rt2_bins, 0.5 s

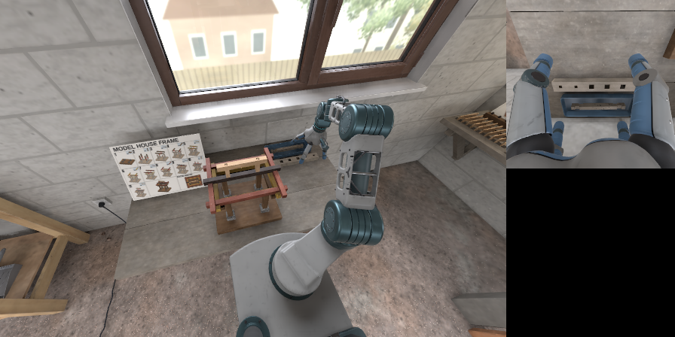R 573 -310 170, 14 0 -99, 71 70 10, 160, tips 0 -94 158, 94 0 157, 0 94 158, -93 0 158. Base. Head -14 52. Camera 13 144 829, 60 -15 -78, -25 -97 0

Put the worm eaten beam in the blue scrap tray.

0 95 123 135 127 131 128 0 128 128 128 128 128 128 128 128 128 128 128 128 128 128 128 128 128
